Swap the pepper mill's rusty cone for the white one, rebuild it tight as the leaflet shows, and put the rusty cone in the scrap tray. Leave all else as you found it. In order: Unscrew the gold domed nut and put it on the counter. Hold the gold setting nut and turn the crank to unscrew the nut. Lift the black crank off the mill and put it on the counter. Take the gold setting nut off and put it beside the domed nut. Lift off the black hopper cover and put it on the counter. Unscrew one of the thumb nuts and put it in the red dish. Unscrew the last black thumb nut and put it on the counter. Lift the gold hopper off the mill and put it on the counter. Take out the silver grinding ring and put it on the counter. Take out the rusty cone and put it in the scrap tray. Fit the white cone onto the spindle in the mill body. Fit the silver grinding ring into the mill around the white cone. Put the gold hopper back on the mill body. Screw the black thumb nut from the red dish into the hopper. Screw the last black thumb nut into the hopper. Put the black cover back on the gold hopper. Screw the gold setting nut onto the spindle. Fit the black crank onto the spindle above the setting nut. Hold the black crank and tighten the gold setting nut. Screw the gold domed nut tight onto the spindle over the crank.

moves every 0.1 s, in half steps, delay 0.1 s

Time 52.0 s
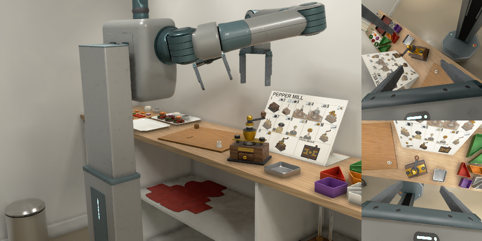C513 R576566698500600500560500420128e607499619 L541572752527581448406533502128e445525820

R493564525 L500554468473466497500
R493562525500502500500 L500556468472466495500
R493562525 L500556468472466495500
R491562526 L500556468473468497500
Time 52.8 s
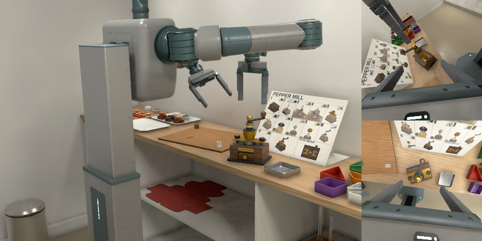C513 R574587707500600499559500419128e608512629 L541590743550563440413530459128e432542819

L499556466473468497500e472552486
L497554467473468497500e472554484
L499552470473468497500e473560481
R499498498 L499554470473468497500
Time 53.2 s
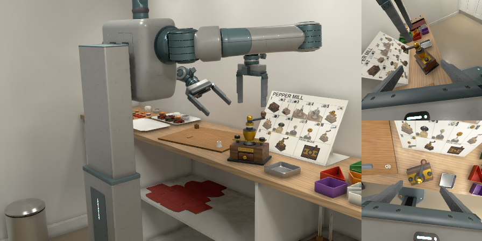C513 R574589708500600500559500419128e608514630 L542599739561554442423523441128e426550817

L499554470472468495500
L499554470472466495500e452616444
L499554470472466495500e444634426
L499556470473466497500e438644406
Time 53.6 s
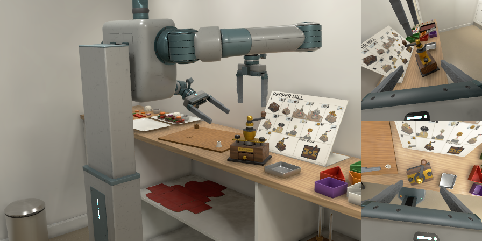C513 R574589708500600500559500419128e608515630 L542607735570545445433515427128e421563812

L499558473473466497500e435642394
L498558476474468499500e436636382
R499500498 L502560478481476499500e452612394
L505558481490484499500e472586415
